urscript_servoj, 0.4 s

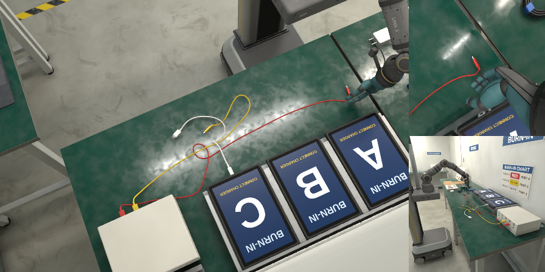R joints -11 49 -5 80 -29 60 -68, 525 -65 844, 2 -91 -41, -4 41 -91, 23, tips 12 22 104, 20 58 105, 5 58 105. Torso joints 514. Base. Camera 877 -634 2081, -33 7 -94, 40 91 -7
servoj([-0.1863, 0.8494, -0.0835, 1.3891, -0.5055, 1.0485, -1.1952])
rq_move(181)
set_thumb([0.012, 0.022, 0.104])
set_index([0.020, 0.058, 0.105])
set_middle([0.005, 0.058, 0.105])
set_torso([0.514])
set_base([0.000, 0.000, 0.0000])

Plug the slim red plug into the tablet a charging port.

servoj([0.0584, 0.6954, 0.0816, 1.4865, -0.2057, 1.0079, -1.3885])
rq_move(179)
set_thumb([0.012, 0.021, 0.104])
set_index([0.021, 0.058, 0.105])
set_middle([0.005, 0.058, 0.106])
